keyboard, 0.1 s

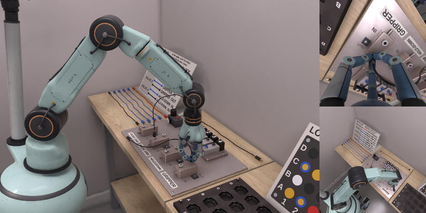R 108 686 971, 0 100 1, -60 -1 80, 6, tips 0 -10 145, 10 4 145, -11 4 146. Camera 755, -1 44 90, 100 2 0

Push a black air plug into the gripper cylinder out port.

> r2 z16
